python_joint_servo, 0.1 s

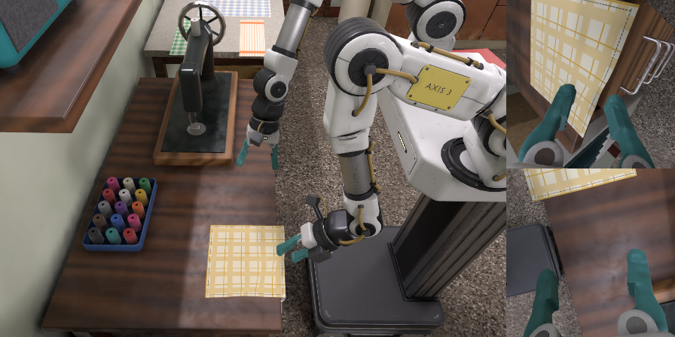R joints 4 50 27 108 -12 13 -68, 451 23 106, 13 34 -93, 99 1 14, 72. L joints -5 64 -13 135 -10 -62 -78, 378 225 31, 67 0 -75, -75 0 -67, 31. Torso joints 688. Camera 468 605 727, -1 -67 -74, -100 -1 2
right.servo_j([0.065, 0.879, 0.479, 1.878, -0.208, 0.234, -1.190])
right.gripper.move(0.072)
left.servo_j([-0.087, 1.116, -0.222, 2.365, -0.174, -1.078, -1.362])
left.gripper.move(0.031)
torso.move(0.688)

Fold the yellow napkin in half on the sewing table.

left.servo_j([-0.065, 1.258, -0.200, 2.364, -0.115, -1.384, -1.397])
left.gripper.move(0.036)
